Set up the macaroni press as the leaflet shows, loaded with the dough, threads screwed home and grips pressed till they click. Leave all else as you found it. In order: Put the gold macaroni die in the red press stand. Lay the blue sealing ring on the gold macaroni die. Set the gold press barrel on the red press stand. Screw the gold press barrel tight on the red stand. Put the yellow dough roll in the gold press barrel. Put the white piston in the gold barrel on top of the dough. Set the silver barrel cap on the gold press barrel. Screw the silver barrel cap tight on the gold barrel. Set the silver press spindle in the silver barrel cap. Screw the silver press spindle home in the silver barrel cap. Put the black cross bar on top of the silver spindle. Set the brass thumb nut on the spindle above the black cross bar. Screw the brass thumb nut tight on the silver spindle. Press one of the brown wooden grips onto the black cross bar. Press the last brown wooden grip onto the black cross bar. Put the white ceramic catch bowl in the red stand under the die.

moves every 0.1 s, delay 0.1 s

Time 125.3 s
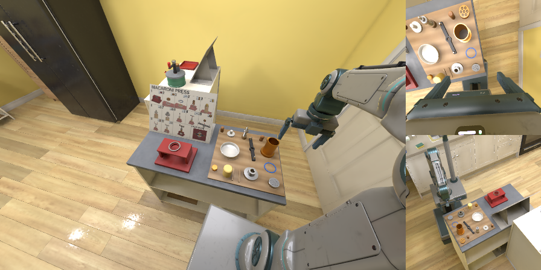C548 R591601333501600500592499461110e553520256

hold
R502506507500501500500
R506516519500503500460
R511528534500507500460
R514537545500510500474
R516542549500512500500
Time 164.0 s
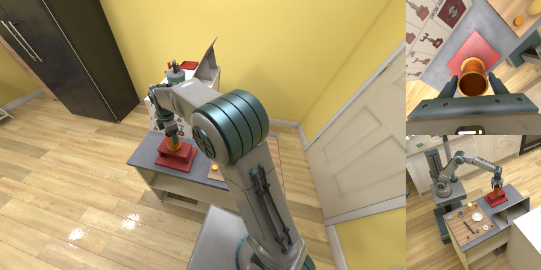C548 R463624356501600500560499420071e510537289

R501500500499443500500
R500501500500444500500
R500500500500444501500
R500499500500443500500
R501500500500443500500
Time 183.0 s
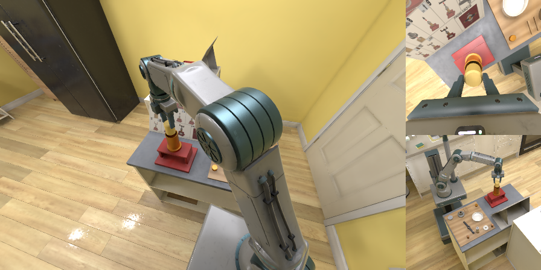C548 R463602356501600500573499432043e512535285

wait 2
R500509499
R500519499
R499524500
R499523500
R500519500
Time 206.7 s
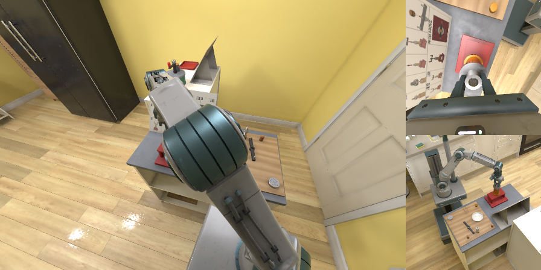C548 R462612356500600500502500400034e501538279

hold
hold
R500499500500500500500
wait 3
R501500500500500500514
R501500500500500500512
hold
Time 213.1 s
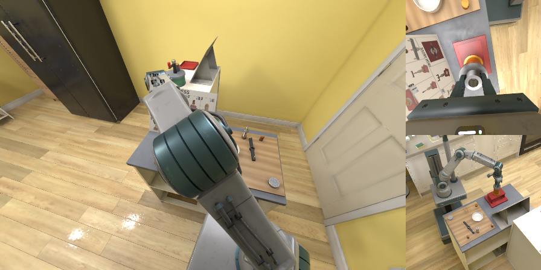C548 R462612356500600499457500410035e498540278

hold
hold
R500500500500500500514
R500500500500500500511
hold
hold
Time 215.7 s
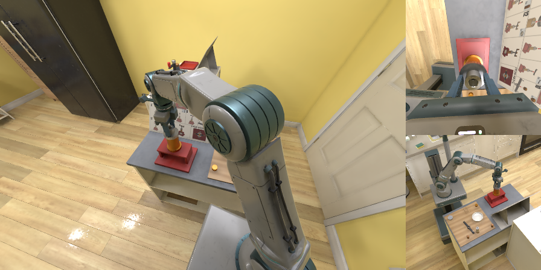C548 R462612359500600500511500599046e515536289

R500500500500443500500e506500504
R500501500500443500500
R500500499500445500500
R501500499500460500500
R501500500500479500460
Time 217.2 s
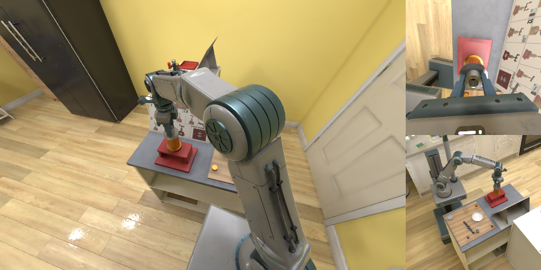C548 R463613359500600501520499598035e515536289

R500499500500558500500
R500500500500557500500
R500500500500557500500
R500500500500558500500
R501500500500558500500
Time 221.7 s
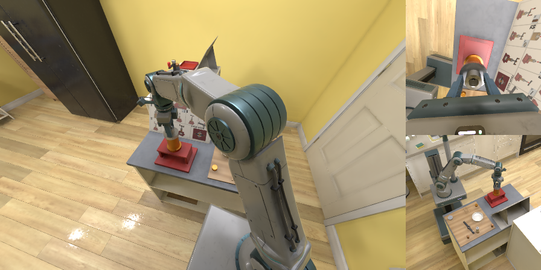C548 R462613359500600501490499600046e516536290

R500501500500443500500
R500500500500445500500
R501499500500460501500
R500500500500479501460
R500500499500492500460
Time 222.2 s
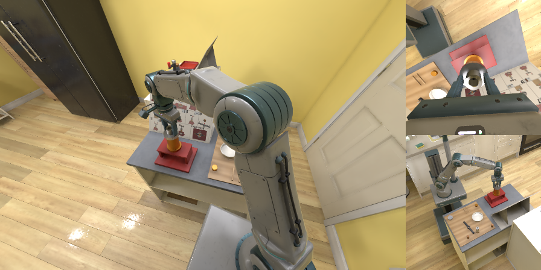C548 R462613358499600500417499556046e519536293

R500499499500499500462
R501499499500518500500
R501499499500541500500
R501500499500555500500
R500500499500558500500
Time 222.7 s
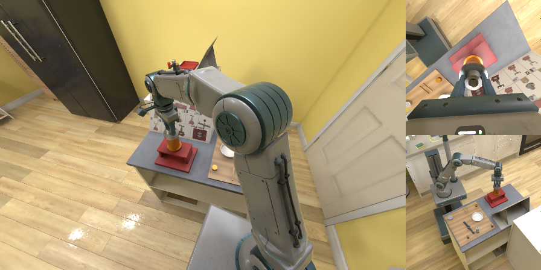C548 R462613358499600501440499580034e519535292

R500500499500558500500e488500492
R500500499500558500500
R500500499500558500500
R500500499500558500500
R500500500500557500500
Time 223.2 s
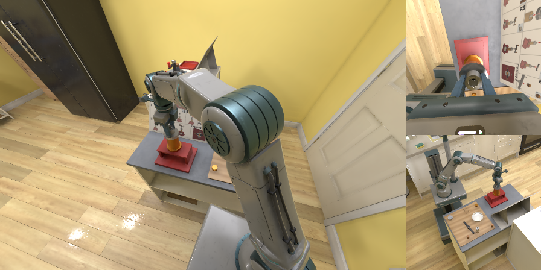C548 R463613359500600501539499592034e514535288

R500500500500557500500
R500500500500557500500
R500500500500557500500
R500500500500557500500e488502492
R500500500500557500500
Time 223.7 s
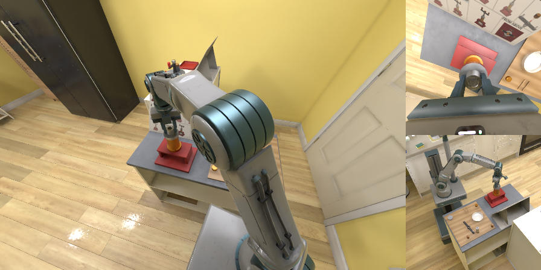C548 R464613358501600501599499513034e510536285

R500500499500557500500
R501500499500557500500
R501500499500557500500
R500500499500557500500
R500500499500557500500
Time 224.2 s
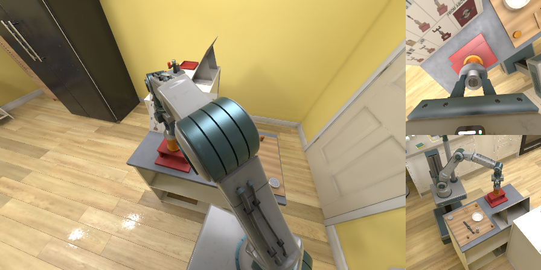C548 R463613356501600500561499421034e505537282

R500500499500556500500e487504492
R500500499500548500500
R500500499500537500500
R501500499500531500500
R501500499500530500500
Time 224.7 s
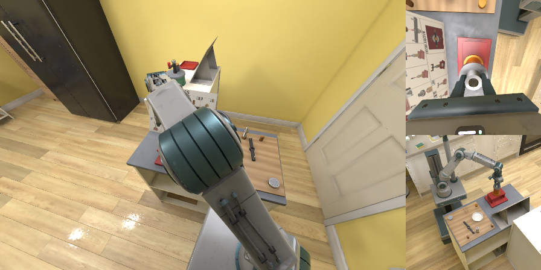C548 R462613356500600499483499401035e499539279

R501500499500531500500
R500500499500530500500
R500500499500521500500
R500500500500510500500
hold
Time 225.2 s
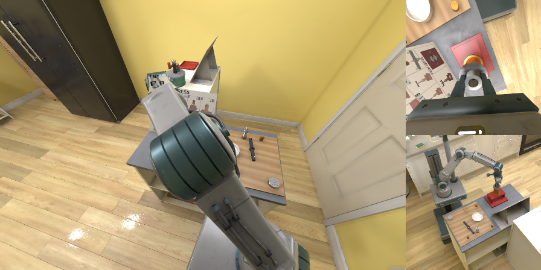C548 R462613356500600499442499419034e497540277

hold
R500500499500500500514
R500500499500500500512
hold
hold
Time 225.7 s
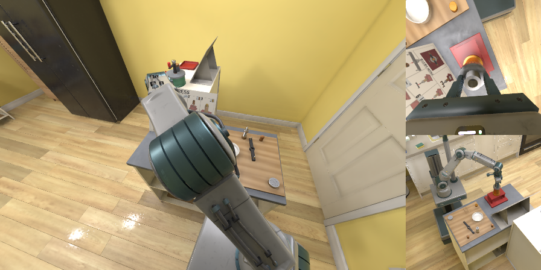C548 R462613356500600499441499419046e497540277

R501499501500498500500
R501499500500482500500
R500500500500462500500
R500500500500450500500
R500500501500448500500
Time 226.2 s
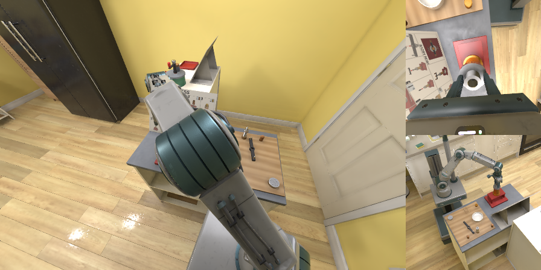C548 R462613356500600499474499404046e498539278

R501500500500461500500e505498503
R501499500500480500460
R500500499500493500460
R500500500500498500460
R501500500500508500490
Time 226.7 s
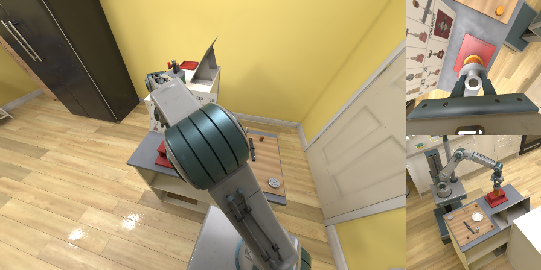C548 R463613356500600500520500402035e501538280

R501500500500520500490
R500500500500528500490
R500500500500530500500
R500500500500530500500
R500500500500530500500
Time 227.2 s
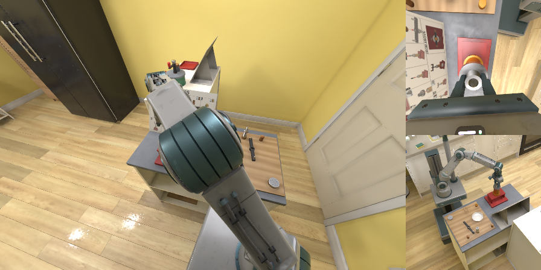C548 R462613356500600499483499401034e499539279

R500500500500532500490
R500500500500531500490
R501500500500522500490
hold
hold
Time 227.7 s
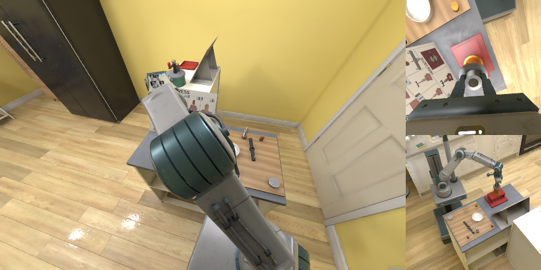C548 R462613356500600499442499419034e497540278

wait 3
R500501500500500500515
R500500500500500500512
hold
R500500499
R500500499500499500500
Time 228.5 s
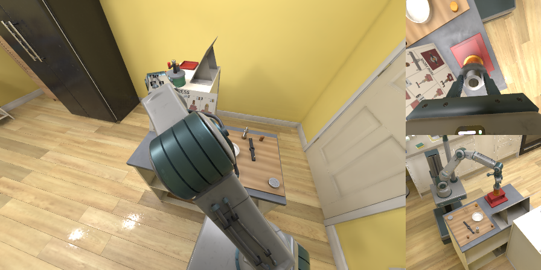C548 R462613356500600499442499419046e497540278

R500500500500483500500
R500500500500462500500
R501500500500449500500
R501499500500447500500e509496505
R501500500500462500500
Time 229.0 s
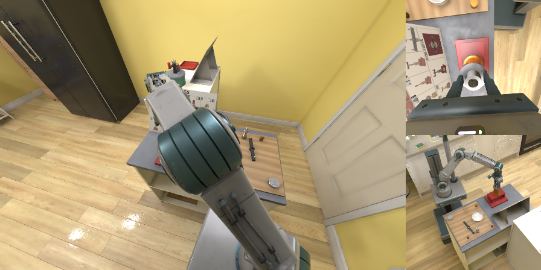C548 R462614356501600499483499401046e500539279

R500500500500480500460
R500500500500493500460
R500499500500499501464
R500500499500509501500
R500500499500520500500
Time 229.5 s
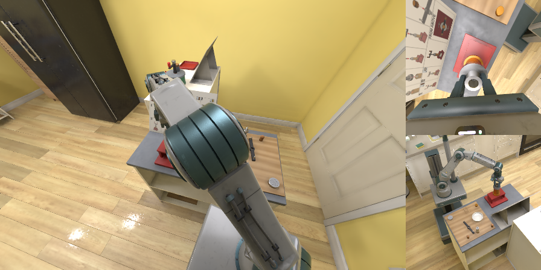C548 R463614356501600500520499402035e501538280

R501499500500527500500
R501499500500530500500
R501499500500531500500
R501499500500531500500
R501500500500531500500
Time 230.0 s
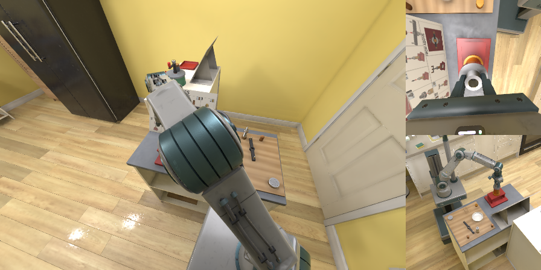C548 R462614356500600499478499402035e499539279

R500500500500530500500
R500500500500522500500
hold
hold
R501500500500500500514
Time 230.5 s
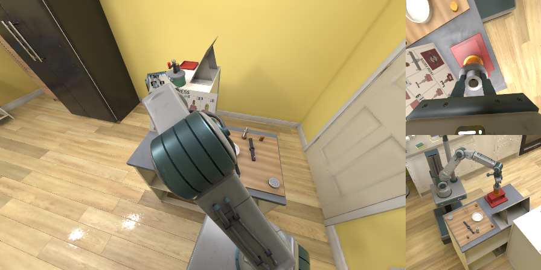C548 R462614356500600499442499419034e497540278

hold
hold
hold
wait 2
R500485500
R502470501500499500500
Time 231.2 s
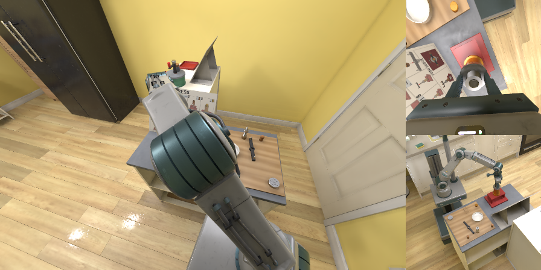C548 R462614356500600499442499419048e497540278

R513465504500495500500
R527472509500487500500e514493503
R544483517500475500500
R557493521500464500495
R565501521499456500500
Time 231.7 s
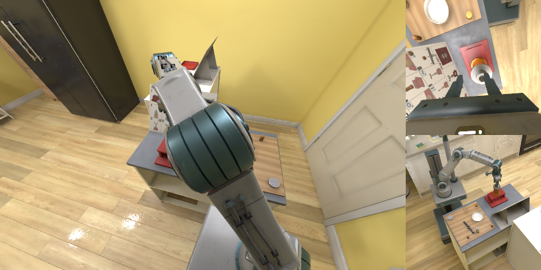C548 R472600360500600500459500409048e504536279

R567506520499451500500
R565510520500449500500
R563513521501449500500
R563516521500450500500
R563518520500449500500
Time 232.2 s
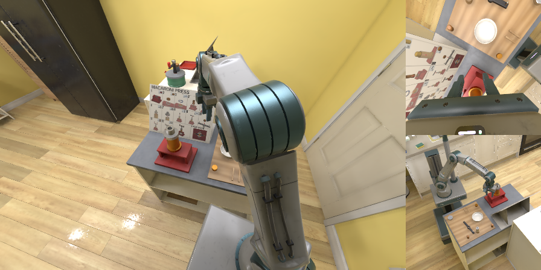C548 R507603372500600499542499409043e520532287

R563520520500449500500e522505521
R562520520501449500500
R560522520500449500500
R560525521500450499500
R558527521500454499500
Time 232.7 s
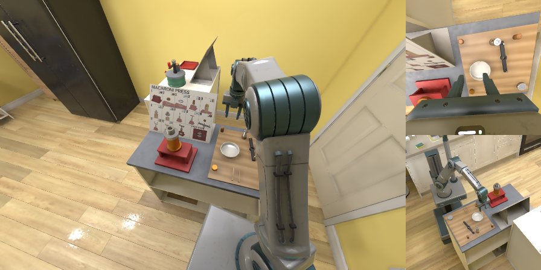C548 R541614384500600500598500479043e533536298

R553528519501460500500
R542529514501472500500
R529529510500484500500
R514525505500492500500
R505520502
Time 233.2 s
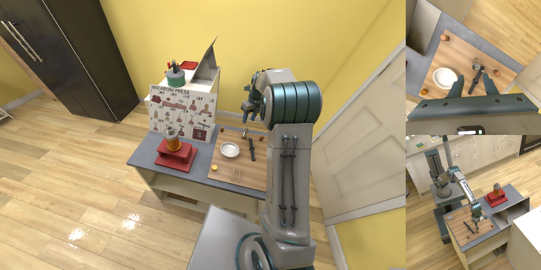C548 R565629393500600500592500539043e545544311

R500513499
R499508499
R500504500
R500502500
hold
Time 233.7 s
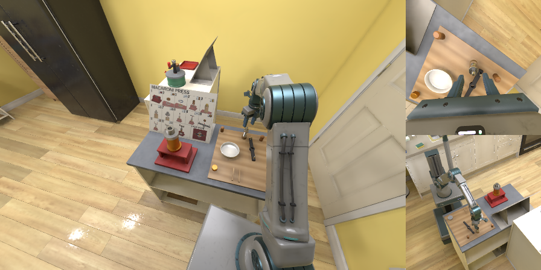C548 R566636393500600500591500541043e546545313

hold
hold
R500505500
R500511500
R500517500
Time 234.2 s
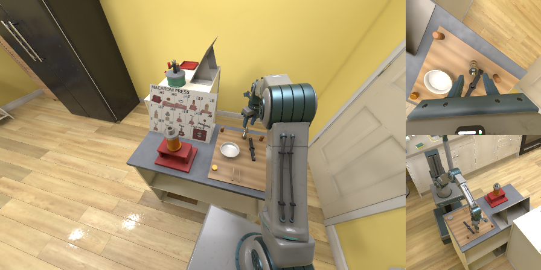C548 R566637394500600500591499541043e546546313

R500521500500501500500
R500522500e496508507
R500520500
R500516500
R501511500
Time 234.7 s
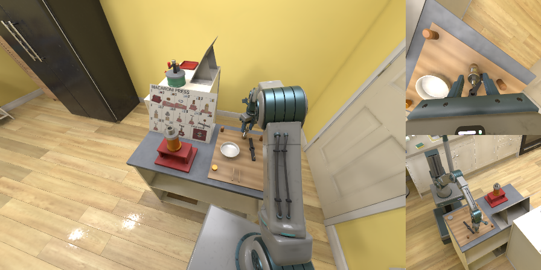C548 R566647394500600500591500540043e545549316

R501507499
R500505499
hold
hold
R500500500500500500472
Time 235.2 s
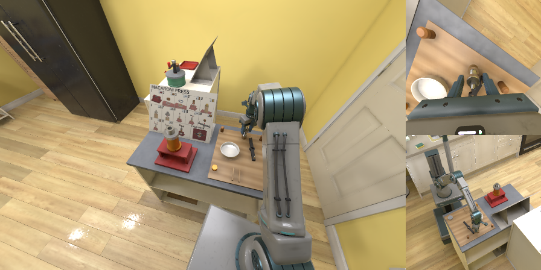C548 R566651393500600500591500540043e545550318

hold
hold
hold
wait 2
R499484499
R497469498500499500500
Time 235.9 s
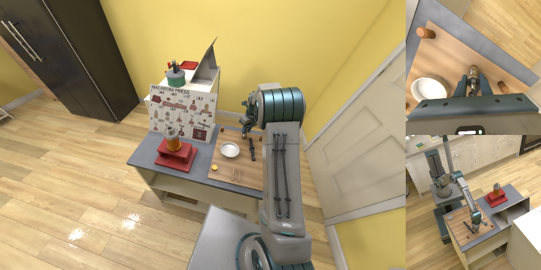C548 R566651393500600500591500540027e545550318

R488456495501496500500
R476453492500492500500
R465452488500484500500
R457456484500475500500
R451460482500469500500
